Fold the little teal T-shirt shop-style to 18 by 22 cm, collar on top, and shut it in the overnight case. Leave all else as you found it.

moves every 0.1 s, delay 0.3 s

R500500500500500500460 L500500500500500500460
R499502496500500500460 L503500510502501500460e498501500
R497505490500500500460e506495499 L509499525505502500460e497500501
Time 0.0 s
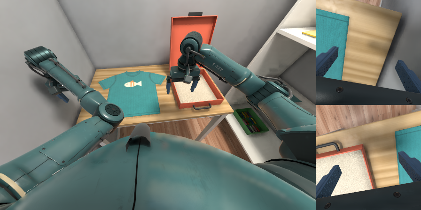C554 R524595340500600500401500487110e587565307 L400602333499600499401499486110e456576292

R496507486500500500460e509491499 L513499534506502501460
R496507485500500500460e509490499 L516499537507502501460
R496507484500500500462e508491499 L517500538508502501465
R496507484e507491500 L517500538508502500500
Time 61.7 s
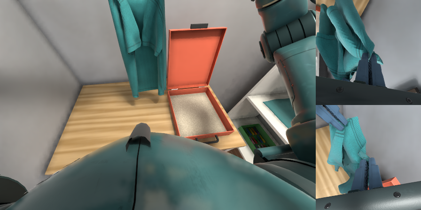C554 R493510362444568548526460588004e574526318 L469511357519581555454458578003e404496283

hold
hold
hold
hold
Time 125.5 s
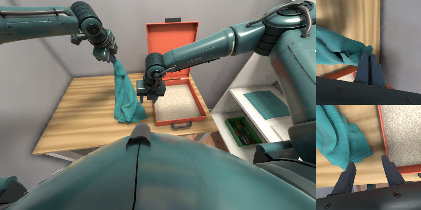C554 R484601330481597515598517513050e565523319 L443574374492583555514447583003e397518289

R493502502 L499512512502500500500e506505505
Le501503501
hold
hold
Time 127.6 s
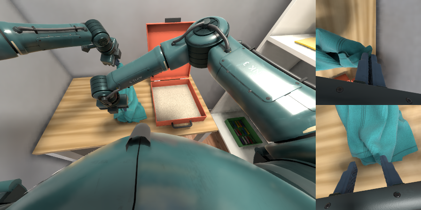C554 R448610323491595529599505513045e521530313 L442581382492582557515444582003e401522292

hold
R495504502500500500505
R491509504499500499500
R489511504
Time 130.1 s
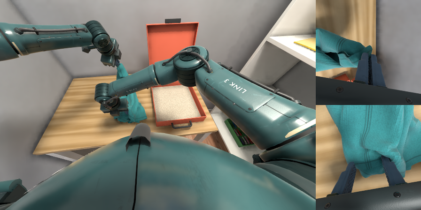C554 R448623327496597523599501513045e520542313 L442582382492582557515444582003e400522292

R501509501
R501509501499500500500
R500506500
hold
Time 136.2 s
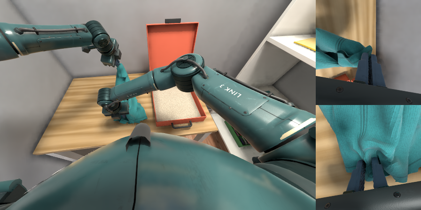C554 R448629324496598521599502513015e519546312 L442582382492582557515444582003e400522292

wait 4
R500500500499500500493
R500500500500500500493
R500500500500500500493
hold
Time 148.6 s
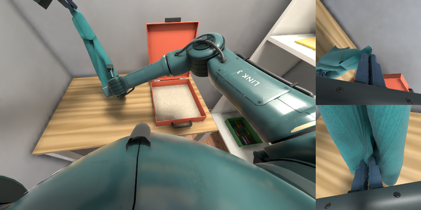C554 R436607354453566559578500563005e530538317 L429524363490565575565447555003e385500268

R515522488 L521521478496501500500
R514523487500499500500 L520521477496500500500
R513523487 L519521478496500500500
R508515491 L512514486
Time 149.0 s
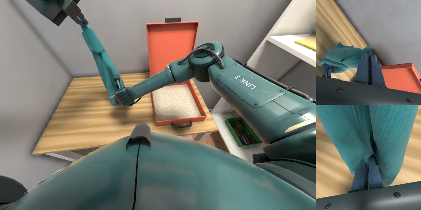C554 R442617349451565559577500563005e534544318 L438533353491570571567452557003e385500268

hold
L500500500499501500500
hold
hold
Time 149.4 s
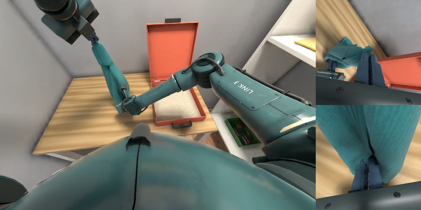C554 R446624346451565559577500564005e536549318 L443539347491573568567453558003e386500269

hold
hold
hold
hold
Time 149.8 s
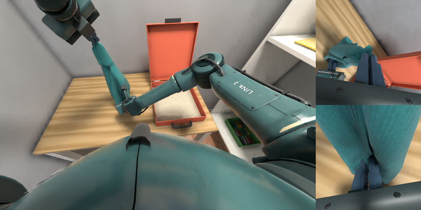C554 R446624346451565559577500564005e536549318 L443539348491573568567454558003e386500269

hold
hold
hold
hold
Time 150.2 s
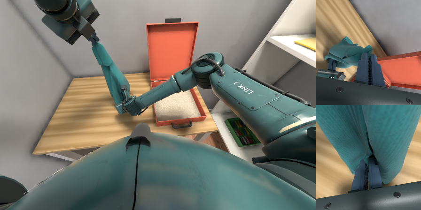C554 R446624346451565559577500564005e536549318 L443539348491573568567454558003e386500269

R501491500 L500490500501500500500
R501482500 L499480501
R501477501e502482503 L499474502501500500500
R500478499e500482502 L499474502502500500500
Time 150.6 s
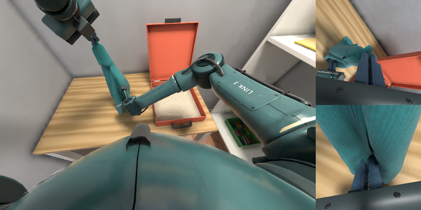C554 R446624346451565559577500564005e536548318 L443539348491573568567454558003e386500269

R500478499e503484502 L499474502
R500479499e503484502 L499476501502500501500
R501487500 L499485501e503494497
hold
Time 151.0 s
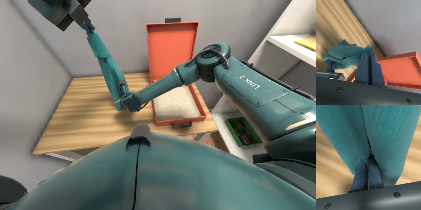C554 R446615345451565559577500564005e538541319 L443529348491571570567452557003e387497267

R500500500 L500499500
hold
hold
hold
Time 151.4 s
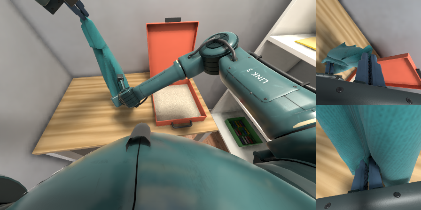C554 R446610346451565559577500564005e538537319 L442523349491570570567452557003e388495267

hold
hold
hold
hold
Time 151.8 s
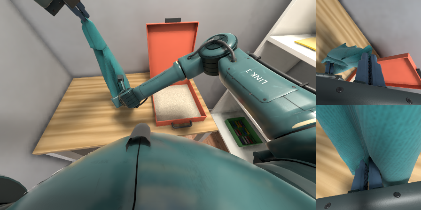C554 R446610345451565559577500564005e538537319 L443523349491570570567452557003e388495267

hold
hold
hold
R501500499
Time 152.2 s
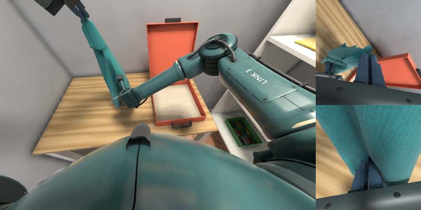C554 R446610345451565559577500564005e538537319 L443523349491570570567452557003e388495267

R504500496
R507500492
R508500490
R507500490500500500500
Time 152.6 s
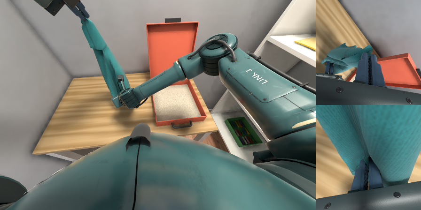C554 R447610344451565559577500564005e539537319 L443523349491570570567452557003e388495267

R505500494
R502500498
hold
hold
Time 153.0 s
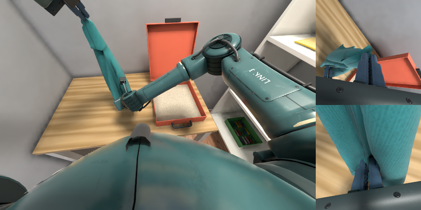C554 R450609341451565559577500564005e541537320 L443523349491570570567452557003e388495267

hold
hold
R500500500500500500515
hold
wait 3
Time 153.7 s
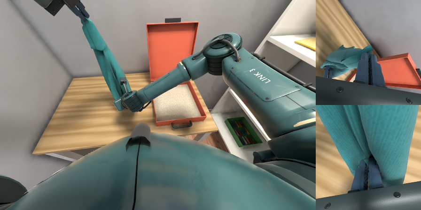C554 R450609341452565559577500564013e541537320 L443523349491570570567452557003e388495267

hold
hold
hold
hold
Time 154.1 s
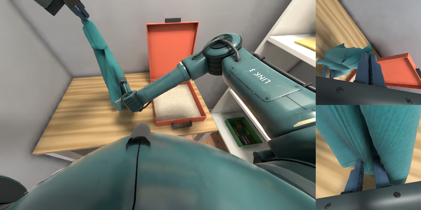C554 R450610341451565559577500564020e541537320 L443523349491570570567452557003e388495267

hold
hold
hold
hold
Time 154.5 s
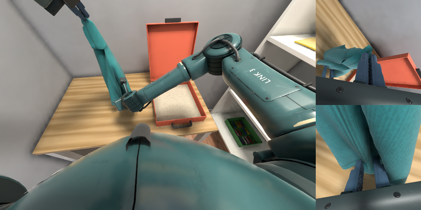C554 R450609341451565559577500564020e541537320 L443523349491570570567452557003e388495267

hold
hold
hold
hold
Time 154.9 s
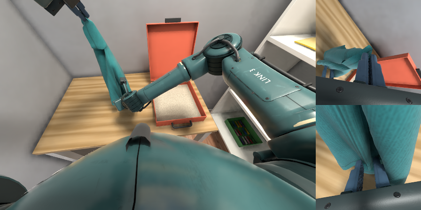C554 R450609341451565559577500564020e541537320 L443523349491570570567452557003e388495267

hold
hold
hold
hold
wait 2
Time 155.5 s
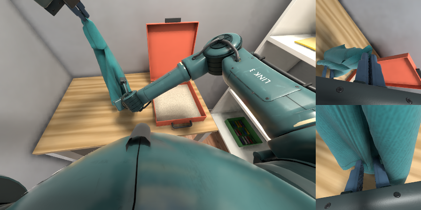C554 R450609341451565559577500564020e541537320 L443523349491570570567452557003e388495267

hold
hold
hold
hold
hold
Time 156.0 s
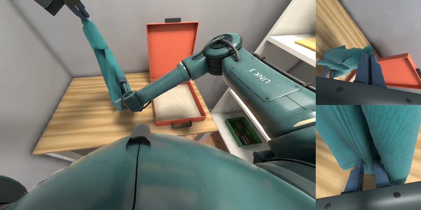C554 R450609341451565559577500564020e541537320 L443523349491570570567452557003e388495267

R500498500500500500510
R500496500
R499493500
R499492500
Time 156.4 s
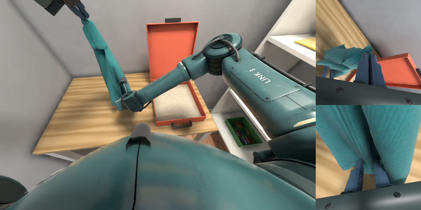C554 R450609341451565559577500564028e541537320 L443523349491570570567452557003e388495267

R499493501
R498494503
R496496505
R495499506
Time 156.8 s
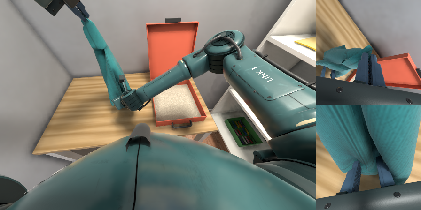C554 R450606341452565559577500564030e541535320 L443523349491570570567452557003e388495267

hold
hold
R500500500
hold
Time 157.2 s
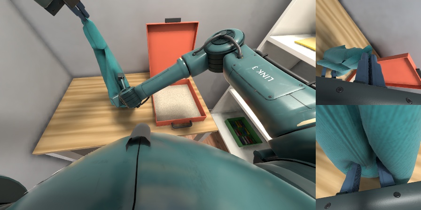C554 R448606343452565559577500564030e540535320 L443523349491570570567452557003e388495267

hold
hold
hold
hold
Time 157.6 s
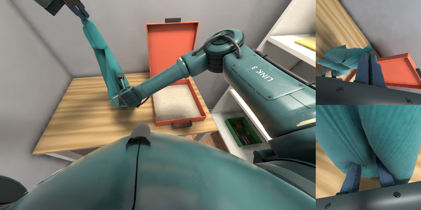C554 R448606343451565559577500564030e540535320 L443523349491570570567452557003e388495267

hold
hold
hold
hold
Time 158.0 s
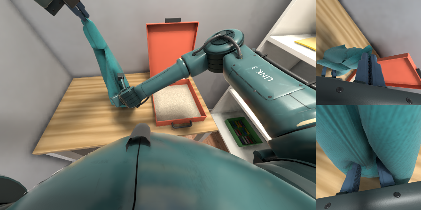C554 R448606343451565559577500564030e540535320 L443523349491570570567452557003e388495267

hold
hold
hold
hold
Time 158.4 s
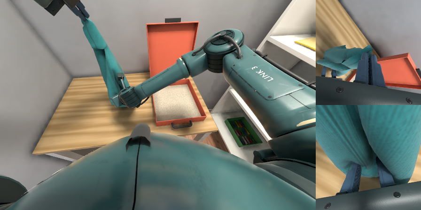C554 R448606343451565559577500564030e540535320 L443523349491570570567452557003e388495267

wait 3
R504500495500500500510
R508499489
R509497486e506497501
R507495487e503493500
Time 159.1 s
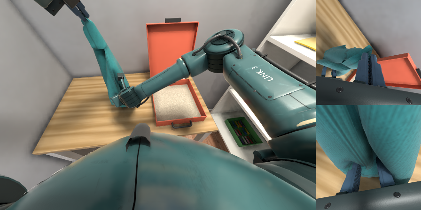C554 R449606343452565559577500564036e541535320 L443523349491570570567452557003e388495267

R505497492
hold
hold
hold
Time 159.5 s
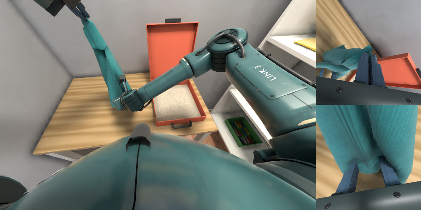C554 R451604338451565559577500564040e543533320 L443523349491570570567452557003e388495267

hold
hold
hold
hold
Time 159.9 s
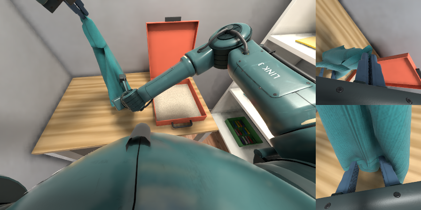C554 R452603338452565559577500564040e543532320 L443522349491570570567452557003e388495267

hold
hold
hold
hold
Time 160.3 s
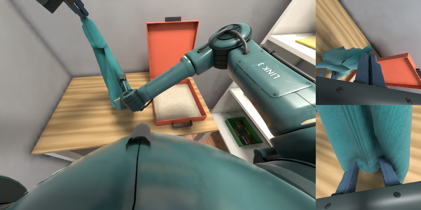C554 R452603338452565559577500564040e543532320 L443522349491570570567452557003e388495267

hold
hold
hold
hold
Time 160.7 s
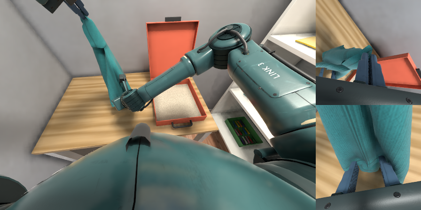C554 R452603338451565559577500564040e543532320 L443522349491570570567452557003e388495267

hold
R497500501500500500508
R495500502
R493500504
R493499505
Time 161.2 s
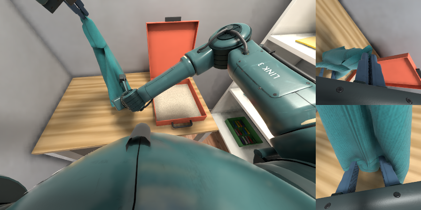C554 R452603338452565559577500564040e542532320 L443522349491570570567452557003e388495267

R493499506
R494499506
hold
R499500501
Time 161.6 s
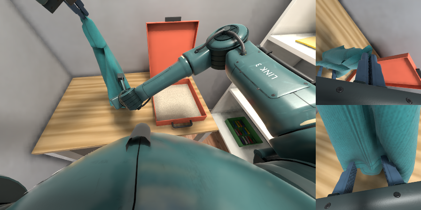C554 R449603339451565559577500564048e540533320 L443522349491570570567452557003e388495267

hold
hold
hold
hold
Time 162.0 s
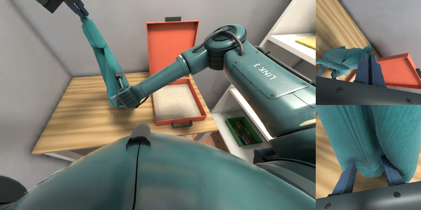C554 R448603341451565559577500564048e540533320 L443522349491570570567452557003e388495267

R500500500500500500490
R500500500500500500490
R500500500500500500490
hold
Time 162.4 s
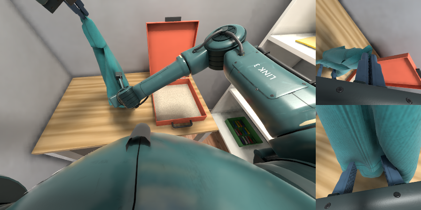C554 R448603341451565559577500564047e540533320 L443522349491570570567452557003e388495267

hold
hold
hold
hold
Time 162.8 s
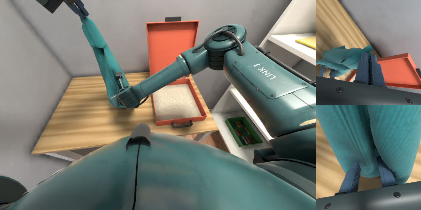C554 R448603341451565559577500564032e540533320 L443522349491570570567452557003e388495267

hold
R500500500500500500504
hold
R500500500500500500490
R500500500500500500490
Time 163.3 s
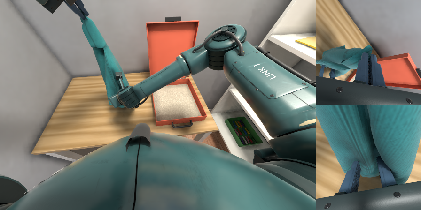C554 R448603341451565559577500564036e540533320 L443522349491570570567452557003e388495267

R500500500500500500490
hold
hold
hold
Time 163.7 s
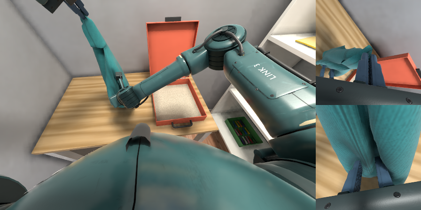C554 R448603341451565559577500564026e540533320 L443522349491570570567452557003e388495267

hold
hold
hold
hold
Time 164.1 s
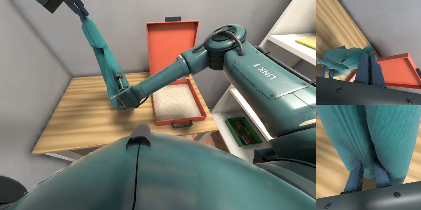C554 R448603341451565559577500564020e540533320 L443522349491570570567452557003e388495267

hold
hold
hold
hold
hold
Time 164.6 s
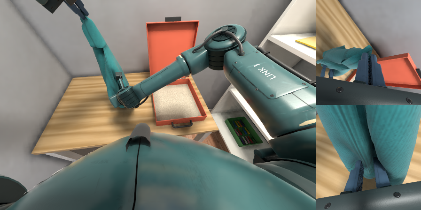C554 R448603341451565559577500564020e540533320 L443522349491570570567452557003e388495267

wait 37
R499500501500500500490
R498500502
R498500502
hold
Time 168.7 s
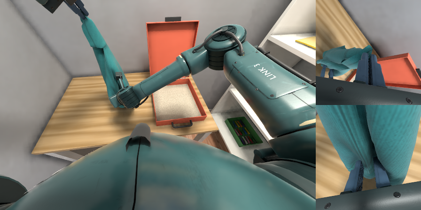C554 R448603341451565559577500564020e540533320 L443522349491570570567452557003e388495267

hold
hold
hold
R500500500500500500504
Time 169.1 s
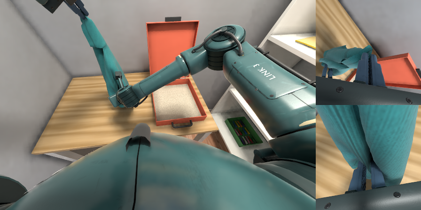C554 R447603341451565559577500564010e539533319 L443522349491570570567452557003e388495267

hold
hold
R500500500500500500497
hold
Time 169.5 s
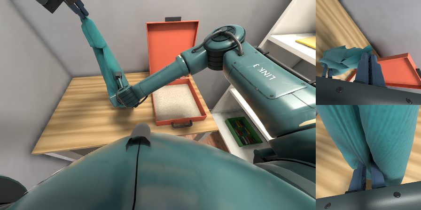C554 R447603341451565559577500564014e539533319 L443522349491570570567452557003e388495267

hold
hold
hold
hold
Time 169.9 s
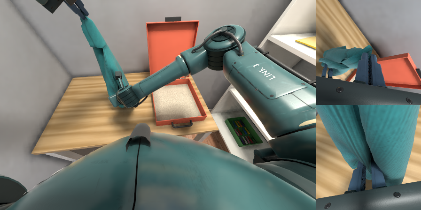C554 R447603341451565559577500564011e539533319 L443522349491570570567452557003e388495267

hold
R500500500500500500494
R500500500500500500494
hold
hold
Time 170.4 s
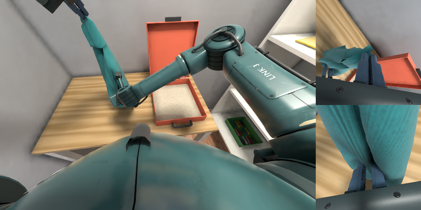C554 R447603341451565559577500564006e539533319 L443522349491570570567452557003e388495267

hold
hold
hold
hold
